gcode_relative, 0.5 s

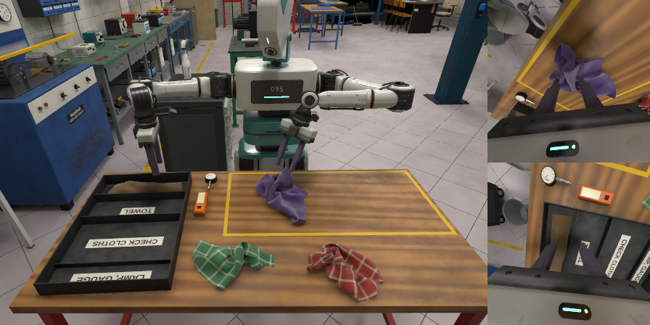R 417 -436 971, -7 -1 -100, 99 10 -7, 57. L 345 23 920, 19 -30 -93, 62 78 -12, 50. Base. Camera 1299 -106 1535, -85 -2 -53, -1 100 -2

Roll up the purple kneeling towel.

T1 G91 G1 X22.7 Y51.0 Z-0.9 A0.1 B-0.9 C6.0 S57.1
T2 G91 G1 X3.2 Y16.2 Z7.2 A-2.7 B5.7 C18.9 S47.0
